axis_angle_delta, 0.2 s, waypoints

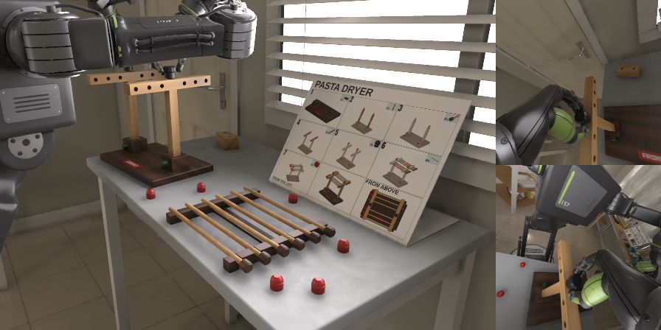R 393 -77 296, 0 0 -100, -80 61 0, 31, tips 15 23 124, 23 68 126, 6 69 125, -10 40 66, -22 39 60. L 423 150 298, 0 0 -100, -93 -37 0, 32, tips 15 -23 124, 24 -70 125, 6 -70 125, -9 -40 66, -21 -39 59. Base. Camera -296 -926 401, 72 61 -33, 65 -76 0

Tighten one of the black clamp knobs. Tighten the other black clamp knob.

right position: 0.0 0.0 -0.1; rotation: -0.04 0.03 -1.00 0.7; gripper: 1.3; thumb: -0.1 0.0 0.0; index: 0.0 -0.3 0.0; middle: 0.0 -0.5 0.0; ring: 0.0 0.0 0.0; little: 0.0 0.0 0.0
left position: 0.0 0.0 0.0; rotation: -0.26 -0.10 -0.96 0.2; gripper: 1.3; thumb: 0.0 -0.3 0.0; index: 0.0 0.1 0.0; middle: 0.0 0.1 0.0; ring: 0.0 0.0 0.0; little: 0.0 0.0 0.0
base: 0.0 0.0 0.0
